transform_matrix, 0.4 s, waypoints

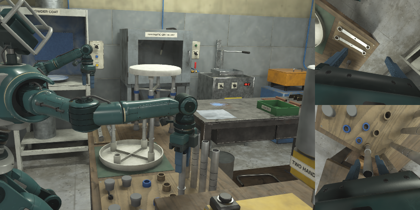R 398 -639 187, 0 0 -100, 92 40 0, 44. L 485 332 293, 0 0 -100, 0 100 0, 110. Base. Camera -176 -1268 607, 58 78 -25, 81 -59 2
right matrix: -0.401 0.916 -0.001 0.398 0.916 0.401 -0.001 -0.639 0.000 -0.001 -1.000 0.187; gripper: 0.044
left matrix: -1.000 0.000 0.000 0.485 0.000 1.000 -0.001 0.332 0.000 -0.001 -1.000 0.293; gripper: 0.110
base: 0.000 0.000 0.000

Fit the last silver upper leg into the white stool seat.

right matrix: -0.402 0.916 -0.001 0.398 0.916 0.402 -0.003 -0.638 -0.003 -0.002 -1.000 0.187; gripper: 0.000
